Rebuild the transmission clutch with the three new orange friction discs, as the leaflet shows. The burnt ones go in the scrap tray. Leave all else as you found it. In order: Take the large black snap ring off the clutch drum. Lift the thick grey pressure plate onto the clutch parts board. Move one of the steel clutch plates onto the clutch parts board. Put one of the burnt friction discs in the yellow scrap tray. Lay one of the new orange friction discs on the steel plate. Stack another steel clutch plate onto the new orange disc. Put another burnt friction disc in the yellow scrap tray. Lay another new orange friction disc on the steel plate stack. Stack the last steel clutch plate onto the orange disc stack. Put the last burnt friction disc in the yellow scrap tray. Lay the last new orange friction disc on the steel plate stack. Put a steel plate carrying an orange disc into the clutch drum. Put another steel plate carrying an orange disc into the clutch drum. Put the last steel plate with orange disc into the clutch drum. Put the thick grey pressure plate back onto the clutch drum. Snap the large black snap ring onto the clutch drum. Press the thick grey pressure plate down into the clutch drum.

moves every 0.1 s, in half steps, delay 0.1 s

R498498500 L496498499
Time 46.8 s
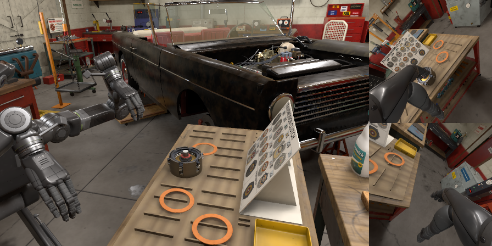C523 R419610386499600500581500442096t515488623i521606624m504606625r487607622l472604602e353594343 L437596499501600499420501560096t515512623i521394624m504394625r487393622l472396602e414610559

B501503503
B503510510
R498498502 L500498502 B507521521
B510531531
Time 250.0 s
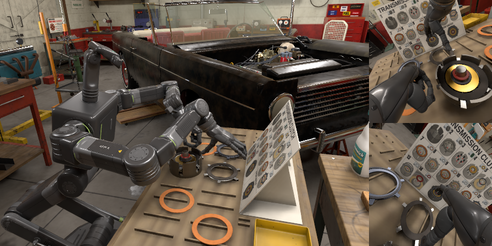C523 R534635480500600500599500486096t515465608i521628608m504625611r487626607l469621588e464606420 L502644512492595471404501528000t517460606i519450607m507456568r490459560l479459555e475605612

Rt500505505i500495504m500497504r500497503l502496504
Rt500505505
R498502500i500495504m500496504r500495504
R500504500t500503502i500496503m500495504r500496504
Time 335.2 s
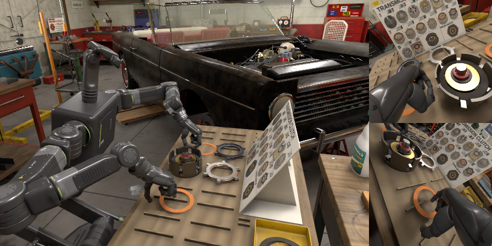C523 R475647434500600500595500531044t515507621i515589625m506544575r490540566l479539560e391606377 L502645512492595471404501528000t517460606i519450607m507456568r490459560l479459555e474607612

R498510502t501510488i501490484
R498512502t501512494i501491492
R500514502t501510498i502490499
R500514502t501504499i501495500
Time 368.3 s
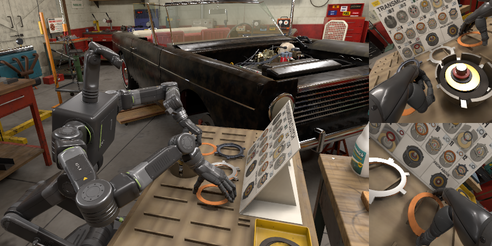C523 R520650441500600500599500483096t515482620i521614620m504613622r487609620l472603603e438617392 L502645513492595471404501528000t517460606i519450607m507456568r490459560l479459555e474607612

R501492513
R504492517
R507492524502500498500
R507492530
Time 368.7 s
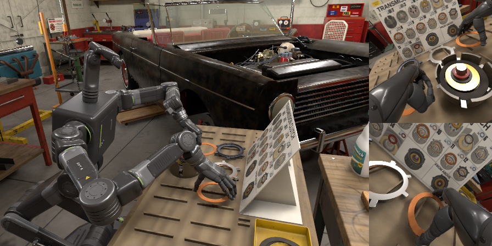C523 R521649443500600500599500483096t515482620i521614620m504613622r487609620l472603603e440616393 L502645513492595471404501528000t517460606i519450607m507456568r490459560l479459555e474607612

R510492537
R511494543
R513494550502498500500
R514494555
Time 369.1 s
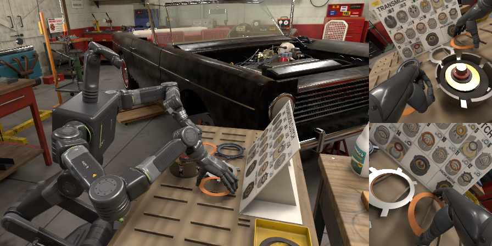C523 R523648451500600501599500483096t515482620i521614620m504613622r487609620l472603603e445617397 L502645513492595471404501528000t517460606i519450607m507456568r490459560l479459555e474607612

R514496556500498498500
R514496556
R516496555500498500500
R517496553
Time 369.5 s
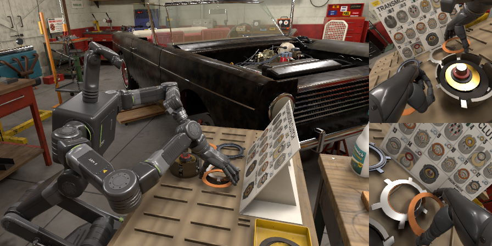C523 R527648462501600502599500484096t515482620i521614620m504613622r487609620l472603603e452617403 L502645513492595471404501528000t517460606i519450607m507456568r490459560l479459555e475607612

R515498553500498500500
R513498552500498498500
R510500547
R509502541
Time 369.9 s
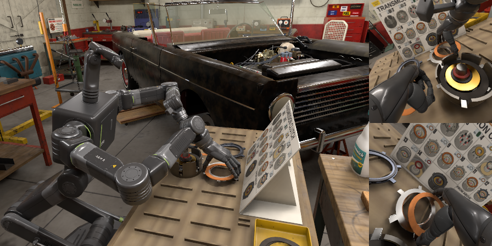C523 R530648473501600502599500486096t515482620i521614620m504613622r487609620l472603603e458616411 L502645513492595471404501528000t517460606i519450607m507456568r490459560l479459555e475607612

R505504530
R503502521
R502500511
R501500506
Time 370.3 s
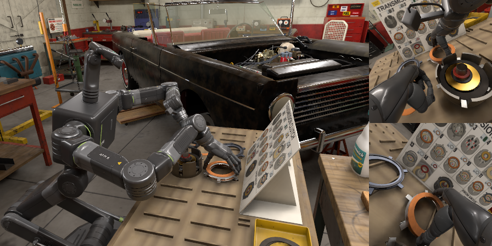C523 R531649479501600502599500486096t515482620i521614620m504613622r487609620l472603603e462617416 L502645513492595470404501528000t517460606i519450607m507456568r490459560l479459555e474607612

hold
hold
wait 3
R498498500
R498500500502498500500
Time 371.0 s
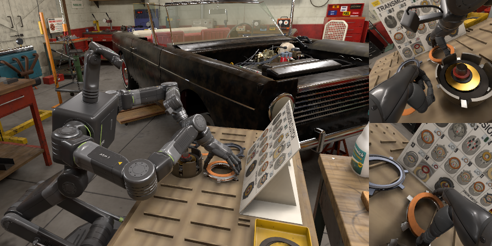C523 R532649479501600502599500486096t515482620i521614620m504613622r487609620l472603603e462617417 L502645513492595470404501528000t517460606i519450607m507456568r490459560l479459555e474607612

R498502500
R496502499502500500500
R498502500502500500500
R498502500502500500500
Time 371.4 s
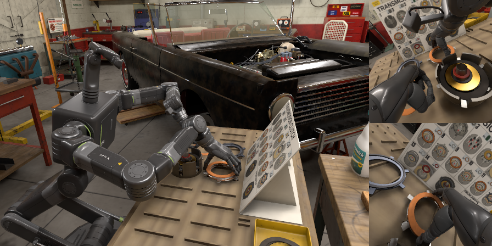C523 R532650479500600503599500487096t515482620i521614620m504613622r487609620l472603603e462617417 L502645513492595470404501528000t517460606i519450607m507456568r490459560l479459555e474607612

R498502500502500502500
hold
R498500502502500500500
hold
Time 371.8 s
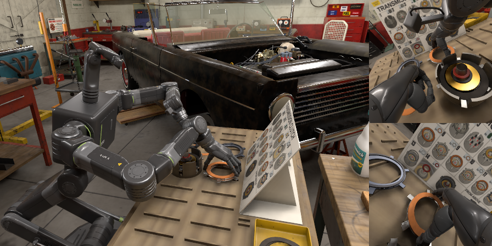C523 R532651479499600504599501487096t515482620i521614620m504613622r487609620l472603603e461618417 L502645513492595470404501528000t517460606i519450607m507456568r490459560l479459555e474607612

hold
R498498500
hold
Rt500503501i500496502m500498501
Rt499500500i500500501m500501500
Rt500499499i500501499m500501499r500501499l500501500
Rt500498499i500501499m500502499r500502499l500502499
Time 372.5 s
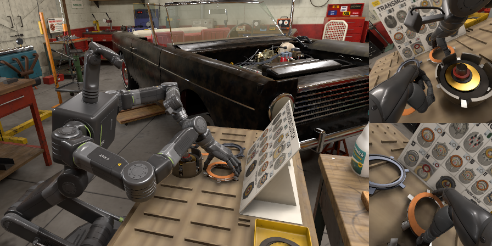C523 R532651479499600505599501487096t515482620i522615620m504614622r487610620l472603603e461618416 L502645513492595470404501528000t517460606i519450607m507456568r490459560l479459555e474607612

Rt500498498i500502498m500502498r500503498
Rt500497498i500503498m500503498r500504498l500504498
Rt499495497i500503497m500504497r500508495l500509493
Rt498496498i500502498m500502498
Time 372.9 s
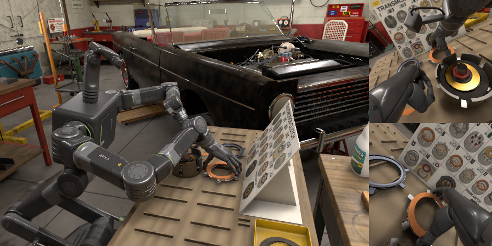C523 R532651479499600505599501487096t515478618i522618618m504617620r487614618l472605602e461618416 L502645513492595470404501528000t517460606i519450607m507456568r490459560l479459555e474607612

Rt498498499i500500499
Rt501500499
hold
Rt502500500
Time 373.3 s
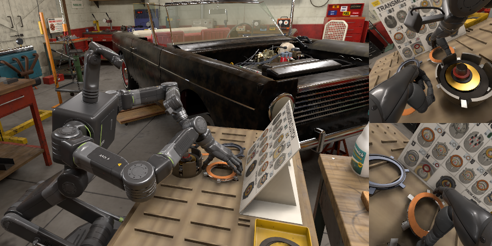C523 R532651479499600505599501487096t514476616i522618616m504619618r487619614l473610598e461618416 L502645513492595470404501528000t517460606i519450607m507456568r490459560l479459555e474607612

hold
hold
R498496500
R498490500
R498482500
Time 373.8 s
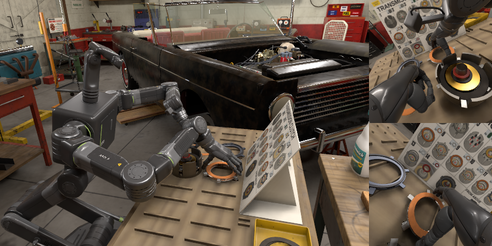C523 R532651479499600505599501487096t515475616i522618616m504619618r487619614l473610598e461618416 L502645513492595470404501528000t517460606i519450607m507456568r490459560l479459555e474607612

R496474499
R494470492500502500500l499504497
R488470479502504498500
R482474463504506499500l499504497
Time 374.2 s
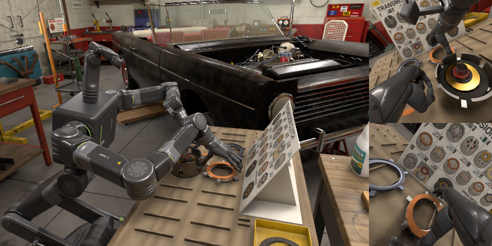C523 R531647479499600505599501486096t515475616i522618616m504619618r487619614l473611598e462616416 L502645513492595470404501528000t517460606i519450607m507456568r490459560l479459555e474607612

R477480450506506499500l500503498
R471484438507508497500
R466486433509510498500l500501499
R460488444509508498500
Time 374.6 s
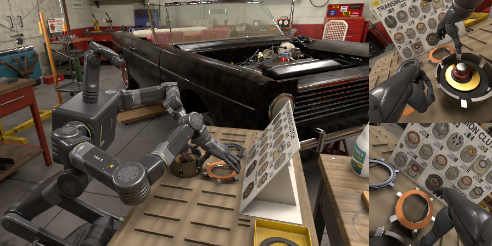C523 R527643470501600509598501482096t515475616i522618616m504619618r487619614l472614595e456615408 L502645513492595470404501528000t517460606i519450607m507456568r490459560l479459555e474607612

R451494456509508498500
R442498476509506498500
R432500493511504498500
R428500510511502496500
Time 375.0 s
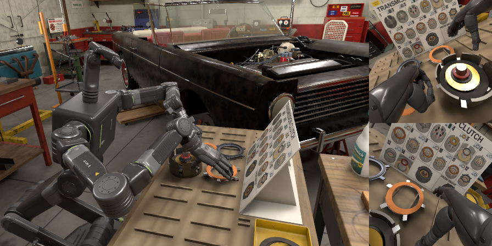C523 R519641461504599514597500476096t515475616i522618616m504619618r487619614l472614595e446616398 L502645513492595470404501528000t517460606i519450607m507456568r490459560l479459555e474607612

R424500518511502496500
R423502521511502498500
R425502522511502498500
R432504521511502498500
